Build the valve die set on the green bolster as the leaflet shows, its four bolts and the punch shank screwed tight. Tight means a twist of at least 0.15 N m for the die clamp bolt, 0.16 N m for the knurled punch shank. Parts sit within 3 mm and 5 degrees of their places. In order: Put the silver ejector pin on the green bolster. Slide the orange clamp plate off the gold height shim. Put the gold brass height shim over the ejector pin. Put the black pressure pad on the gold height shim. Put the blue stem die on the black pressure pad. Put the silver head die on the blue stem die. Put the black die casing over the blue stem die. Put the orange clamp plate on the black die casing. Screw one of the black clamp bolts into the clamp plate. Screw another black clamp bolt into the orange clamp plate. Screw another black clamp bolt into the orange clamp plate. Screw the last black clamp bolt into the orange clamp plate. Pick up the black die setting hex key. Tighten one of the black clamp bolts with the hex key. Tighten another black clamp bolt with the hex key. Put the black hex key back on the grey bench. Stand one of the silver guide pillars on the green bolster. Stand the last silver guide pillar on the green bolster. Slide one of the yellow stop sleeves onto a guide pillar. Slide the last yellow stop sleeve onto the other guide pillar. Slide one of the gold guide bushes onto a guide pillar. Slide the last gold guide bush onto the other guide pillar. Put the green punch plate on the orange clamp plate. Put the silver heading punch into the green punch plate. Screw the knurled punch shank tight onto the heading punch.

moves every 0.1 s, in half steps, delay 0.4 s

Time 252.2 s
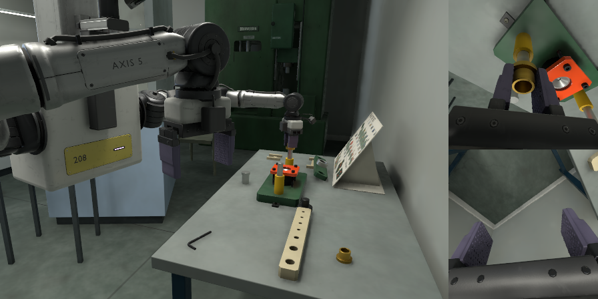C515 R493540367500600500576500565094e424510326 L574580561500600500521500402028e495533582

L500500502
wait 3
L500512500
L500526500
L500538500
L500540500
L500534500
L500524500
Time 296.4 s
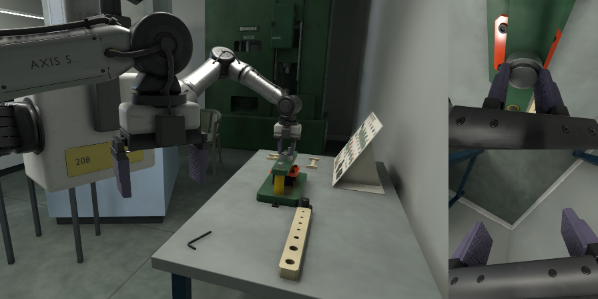C515 R482540348500600500587500549094e406510321 L564579533500600500594500466035e500496568

L500496500
L500494500
L500494500
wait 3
L500500500
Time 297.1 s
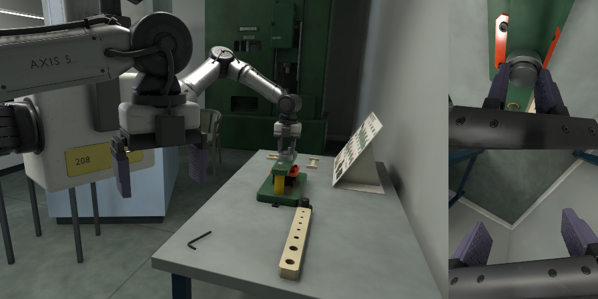C515 R482540348500600500587500549094e406510321 L564579533500600500594500465035e500496568

L500502500
L500506500
L500508500
hold
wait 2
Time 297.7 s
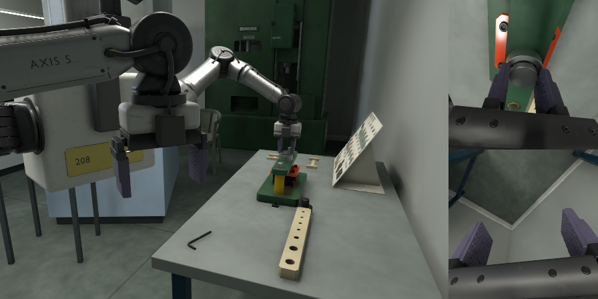C515 R482540348500600500587500549094e406510321 L564579533500600500594500466035e500496568

L500500498500500500510
L500500498500500500509
hold
hold
hold
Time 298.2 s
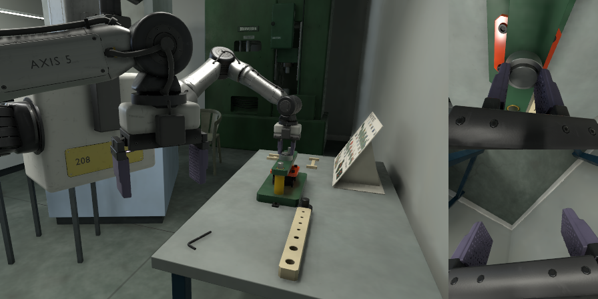C515 R482540348500600500587500549094e406510321 L564580533500600500594500466035e500497568

hold
hold
hold
hold
hold
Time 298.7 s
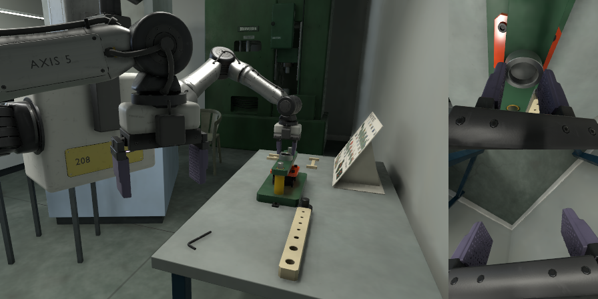C515 R482540348500600500587500549094e406510321 L564580533500600500594500465044e500497568

L501486490500500500503
L504474474
L510478447
L514490419
L517500403
L517508397
L517516395
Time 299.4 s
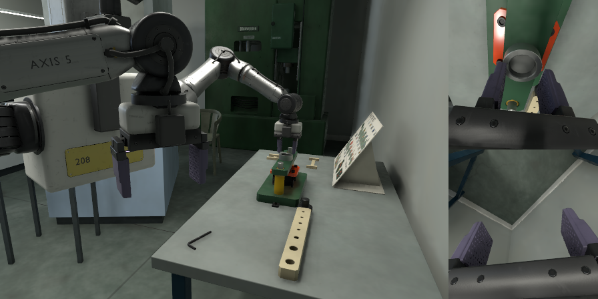C515 R482540348500600500587500549094e406510321 L565577529500600500594500466047e502497567

L517524397
L517540403
L516554413
L511570429
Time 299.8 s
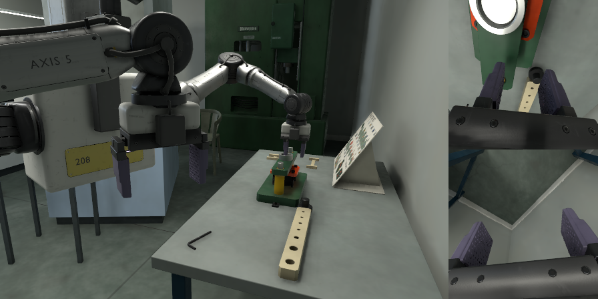C515 R482540348500600500587500549094e406510321 L568577509500600500594500466047e515506563

L507578448
L504572470
L503556488
L502530498
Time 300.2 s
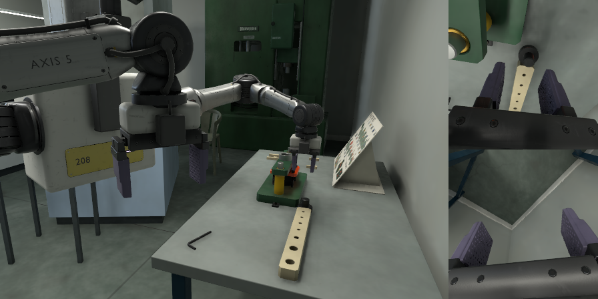C515 R482540348500600500587500549094e406510321 L571584491500600500594500466047e526525558

hold
hold
L498522500
L498542502
